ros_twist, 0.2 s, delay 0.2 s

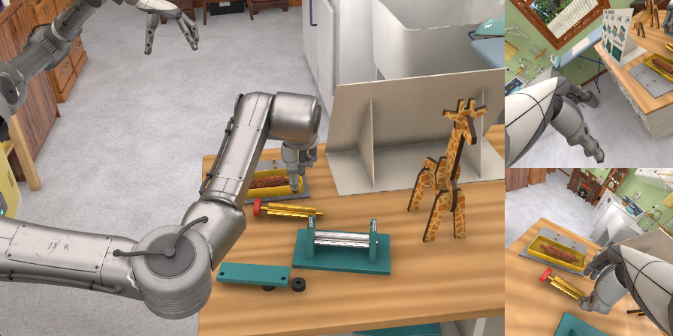R 704 -9 122, -4 1 -100, 36 93 0, 44, tips 14 21 134, 26 81 136, 7 81 135, -11 43 71. L 490 464 266, 0 0 -100, -100 0 0, 104, tips 9 10 133, 25 -112 135, 6 -113 135, -11 -113 131. Camera 510 -903 758, 10 83 -55, 98 -17 -8

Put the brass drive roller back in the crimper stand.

right_twist: {linear: {x: -0.016, y: 0.028, z: -0.084}, angular: {x: 0.00, y: 0.00, z: 0.00}}
right_gripper: {position: 0.043}
right_thumb: {thumb_x: 0.000, thumb_y: 0.000, thumb_z: 0.000}
right_index: {index_x: 0.000, index_y: 0.000, index_z: 0.000}
right_middle: {middle_x: 0.000, middle_y: 0.000, middle_z: 0.000}
right_ring: {ring_x: 0.000, ring_y: 0.000, ring_z: 0.000}
left_twist: {linear: {x: 0.000, y: 0.000, z: 0.000}, angular: {x: 0.00, y: 0.00, z: 0.00}}
left_gripper: {position: 0.104}
left_thumb: {thumb_x: 0.000, thumb_y: 0.000, thumb_z: 0.000}
left_index: {index_x: 0.000, index_y: 0.000, index_z: 0.000}
left_middle: {middle_x: 0.000, middle_y: 0.000, middle_z: 0.000}
left_ring: {ring_x: 0.000, ring_y: 0.000, ring_z: 0.000}
